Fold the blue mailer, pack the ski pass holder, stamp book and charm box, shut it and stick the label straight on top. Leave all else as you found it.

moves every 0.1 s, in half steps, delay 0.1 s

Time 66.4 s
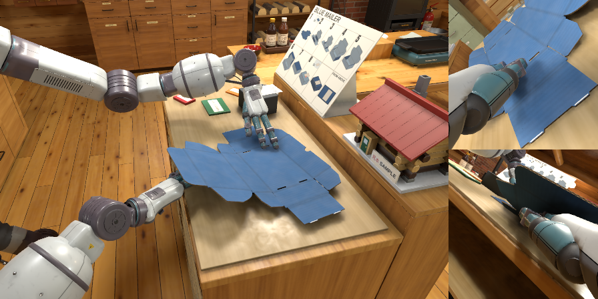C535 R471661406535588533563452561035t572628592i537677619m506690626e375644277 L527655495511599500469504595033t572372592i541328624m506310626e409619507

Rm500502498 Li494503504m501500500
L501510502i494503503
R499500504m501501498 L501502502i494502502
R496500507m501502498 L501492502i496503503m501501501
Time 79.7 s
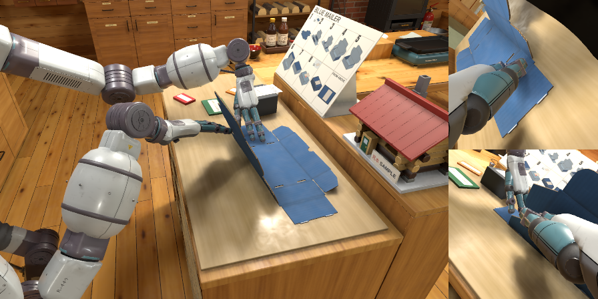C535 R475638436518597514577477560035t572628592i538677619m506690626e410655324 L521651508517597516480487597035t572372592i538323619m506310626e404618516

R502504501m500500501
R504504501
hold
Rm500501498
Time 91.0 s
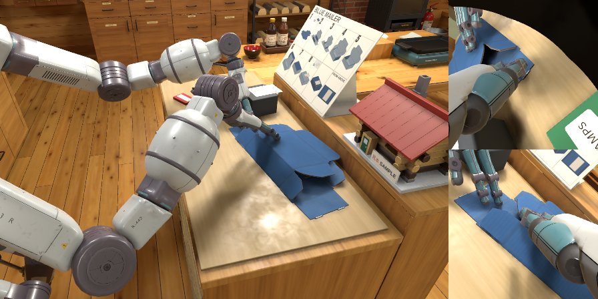C535 R511641447493600495581509558035t572628592i538677620m506690626e438638350 L514650524516597519475486596035t572372592i537323619m506310626e397617524

Rm500498502
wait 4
Lm504509509
hold
Li501500501
hold
hold
hold
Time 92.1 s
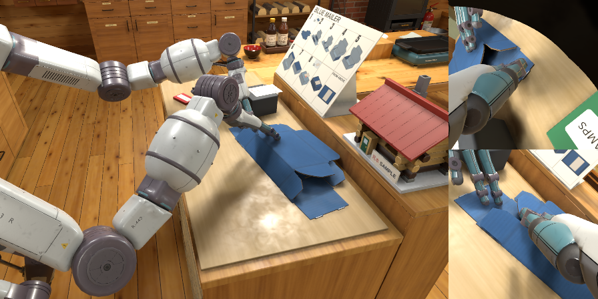C535 R511642447493600495581509558035t572628592i538677620m506690625e438638350 L514650524516597519475486596035t572372592i538322620m506310626e397617524

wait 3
R496494501m500498503 Li500500499
R492480500
R484466496 Li500500499
R477460492500500500500m501498502 Li500499498
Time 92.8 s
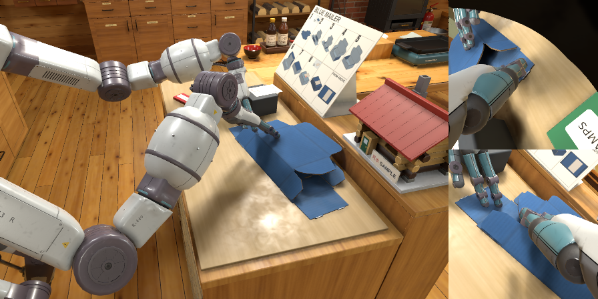C535 R510639447493600495581509558035t572628592i538677620m506690626e439637351 L514650524516597518476486596035t572372592i538324621m506311626e397617524

R469462486502500499500m501498502 Li500499497m504508508
R461470482503500497500m500499501 Li500499497
R454482478505498494500 Li500499496
R449494478507498489500
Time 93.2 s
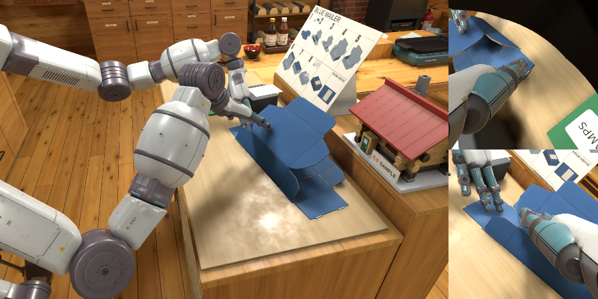C535 R503631444496600497581505558035t572628592i538677620m506688627e438638348 L514650524516597518476486596035t572372592i538323621m506311626e397617524

R449502476509500487500m500500499 Li500498495
R449504476509500487500 Li500499497
R451512477509500489500m500502498 Li500502503
R452522481509500489500 Li500503505
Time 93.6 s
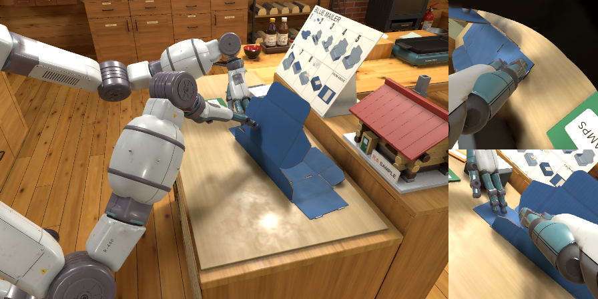C535 R491631439507600505581492559035t572628592i538677620m506689626e427646337 L514650524516597519476486596036t572372592i538322617m506310625e397617524

R453530483509500489500 Lm504508509
R456534484509500487500 Li500500501
R459538483509500487500 Li500501501
R464542484509500489500e438524446 Li500500501
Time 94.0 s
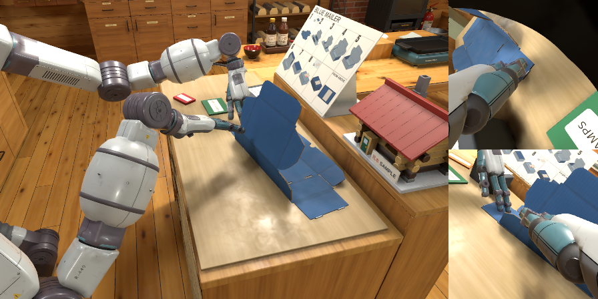C535 R482637435516598511579480557035t572628592i538677620m506690626e414653327 L514650524516597518476486596035t572372592i538323620m506310626e397617524

R473536487508500491500e449516455
R483526491505500494500
R491512497 Li500500499
Li500499498
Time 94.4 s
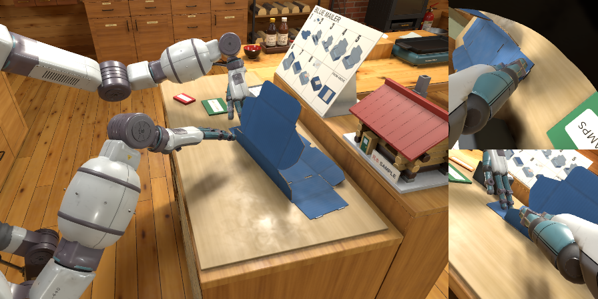C535 R478642433521597515578474556035t572628592i538677620m506690626e407656320 L514650524516597519476486596035t572372592i537323620m506310626e397617524

Li500499499
hold
R499502498 L499508502i500501501m504509509
R489506483500498500500 L495494504i500501501
R476508463499494498500 L492474507
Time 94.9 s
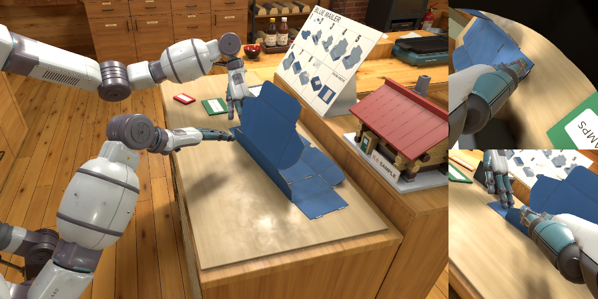C535 R477642433521597515578474556035t572628592i538677620m506690626e406656320 L514650524516597518476486596036t572372592i538322619m506310626e397617524

R461508439501492498500 L487446512m503507507
R451506421502492499500 L485424513
R444508410502490499500 L483416513m497495495
R443508407502490499500 L481422514m497492492
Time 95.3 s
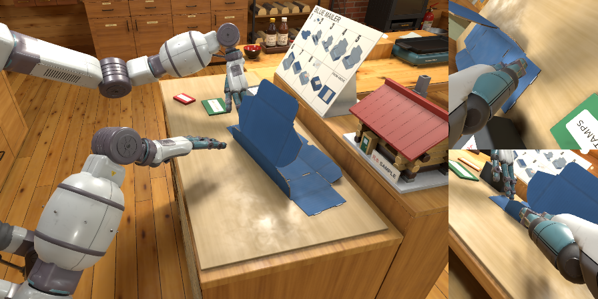C535 R469644419521596517575473561035t572628592i538677620m506690626e394652298 L511638526515596522476482595031t572372592i537323619m510319634e397613528

R443510408502490499500 L487438512m497493493
R443512413500490500500 L492456509
R448514426500490500500 L497478503m499499499
R470510457
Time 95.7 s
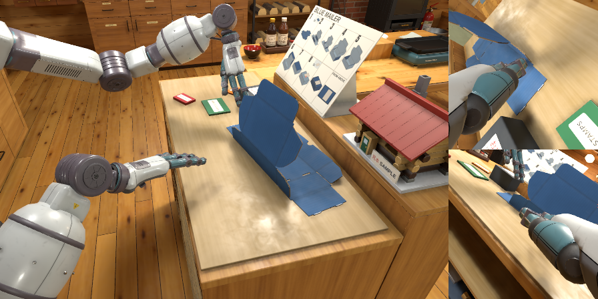C535 R458646403521596520570471565035t572628592i538677620m506690626e382643278 L509627528515596522476482595035t572372592i537323619m507311627e398610530

R491504484
hold
hold
hold
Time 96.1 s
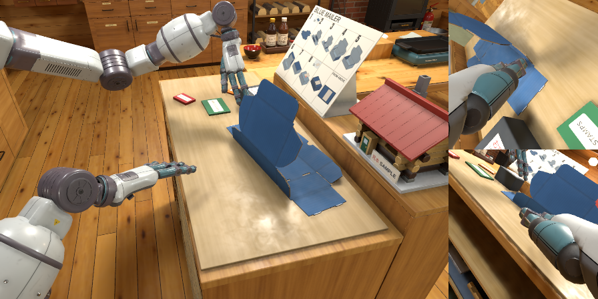C535 R454647397521596520568471567035t572628592i538677620m506690626e377638270 L509626529514596522476482595035t572372592i537323619m506310626e398609530

hold
hold
hold
L499502498
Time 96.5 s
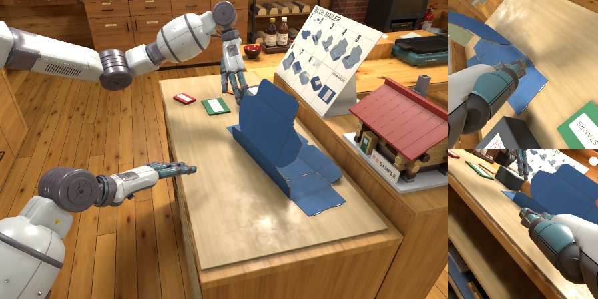C535 R454647397521596520568471567035t572628592i538677620m506690626e377638270 L509625529514596522476482595035t572372592i537323619m506310626e398609530

hold
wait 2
Lt504502501i500502502
Lt522522514i498512513m500508508
Lt526556536i495525523m500523519
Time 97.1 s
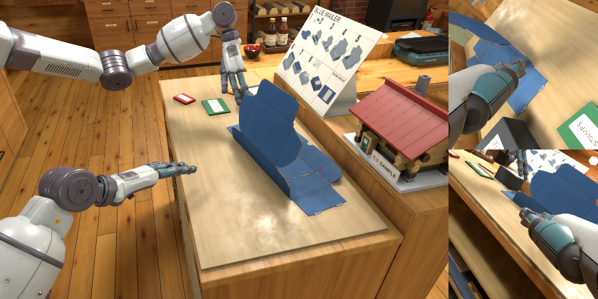C535 R454647397521596520569471567035t572628592i538677620m506690626e377638270 L508626528514596522476482595035t573372592i537323620m506310626e398609530

Lt501591554i494535527m499543525
Lt449610550i495534521m499544518
Lt430585529m500535510
Lt446553507i498512505m500518503
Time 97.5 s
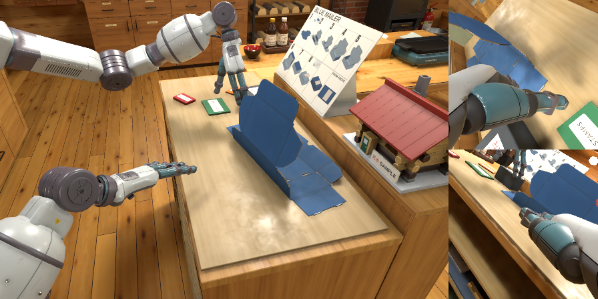C535 R454647397521596520569471567035t572628592i538677620m506690626e377638270 L508626528514596522476481595083t582458646i531358648m506351651e398609530

Lt472524496i499503501
Lt488512496
R501500489500498500500 L503492495500496500500t492499499i500504501m500505500
R502500470500494500500 L507480488499488502500t496492500i500506500m500508500
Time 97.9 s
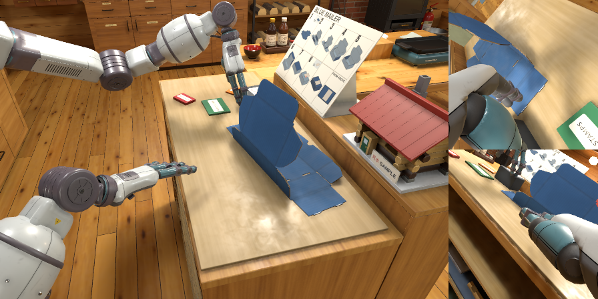C535 R454647397521596520569471567035t572628592i538677620m506690626e377638270 L508626528514596522476482595119t525511653i530372654m506369654e398609530

R505502446500492500500 L511462476499480504500t498488501i500508500m500510500
R507506427502488499500 L514448464502472506500t500488501i500507499m500511500
R508506416502488499500 L515444458502470506500t500489500i500508499m500511500
R508504414500488500500 L516444457500470506500t500489500i500509500m500511500
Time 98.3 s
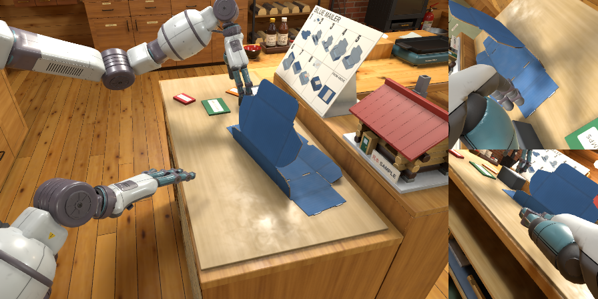C535 R455647388520596521564471571035t572628592i538677620m506690626e375624257 L510619524509597524464481591099t521500653i530382655m506380654e401607528

R506500421500488500500 L515450460500470506500t500489500i500510500m500511500
R507500427500488500500e485380442 L514454464500472506500t500489500i500511500m500511500
R507502433501488502500e476414461 L513458467502474506500t500489500i500511500m500511500
R507504433501490502500e469436474 L512458465501474504500t500490500i500511500m500511500
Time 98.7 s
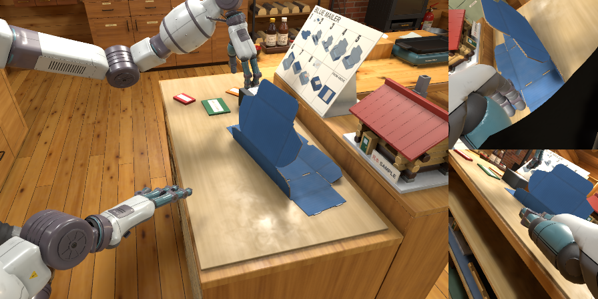C535 R456647369518595524557470577035t572628592i538677620m506690626e370592239 L513607515498597525445478580070t521485653i529396655m506395654e408602523

R507502433500490500500e465450479 L513456461499474504500t500502500i500501500m500501500e520470498
R509504426500488500500e454474487 L515460458500472506500t501493500i500506500m500503500e518462505
R509504418500488500500e439508498 L515462460500470506500t500501500i500502500m500502500
R509504420500488500500e439522504 L516464457500468506500t500497500i500505500m500505500
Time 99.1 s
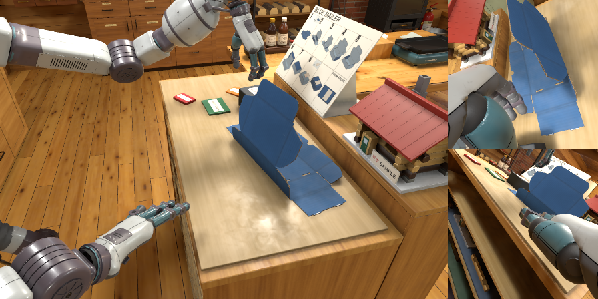C535 R458648355516595526550469581035t572628592i538677620m506690626e360586236 L516598507489596524431475568057t522479653i529403655m506401654e413596522

R506504438500490500500 L518466455500468506500t500499500m500501500
R505502461 L518462457499466504500t501487498i500509499m500503499e523464487
R501504483499496502500 L516468457499466504500t500499500i500501500m500502500e519464494
L515466460499468504500t500496500i500504500m500503500e519464492
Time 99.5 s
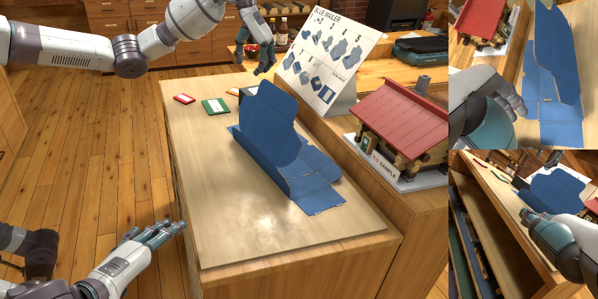C535 R459648343515595528545468583035t572628592i538677620m506690626e353589237 L519592498480596520419472552049t522476653i529408654m506405654e418592519

L515472458497468505500t499506501i500496501m500501501e519466492
L516472457497466503500e518466490
L516476457499466502500e521470485
L520476454499468502500e520466484
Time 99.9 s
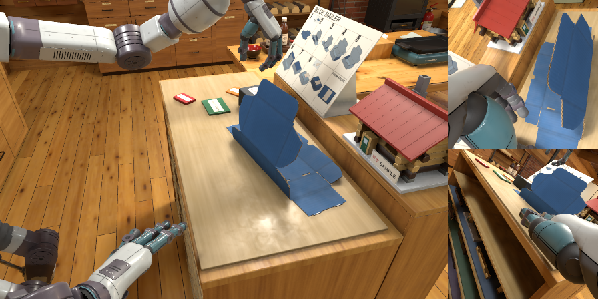C535 R459649343514595527544469584035t572628592i538677620m506690626e354589237 L521586490472595513410470531048t521476653i529408655m506407655e422584517

L520480456497468505500e522464483
L522480456497468505500e524470474
L522486454497466503500e525480465
L523486451499466502500e525478463
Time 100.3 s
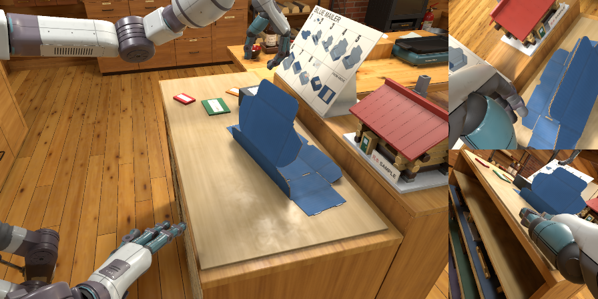C535 R459649343514595527544469584035t572628592i538677620m506690626e354590237 L525581480467594505406467510050t521477653i529407655m506407655e427577513

L522488449499468502500e522470468
L524496449499468504500e522470470
L526500446499468502500e520468471
L530512445499466502500e519466473
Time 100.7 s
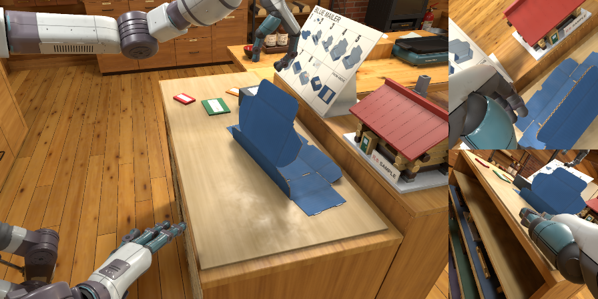C535 R459648343514595527544469584035t572628592i538677620m506690626e354589237 L530578469464593495408464487050t521477653i529407655m506407655e432571505

L532514440499466502500e517456472
L530524445499470502500e517460472
L525518457500476500500e513466480
L515516473500484500500e507478489
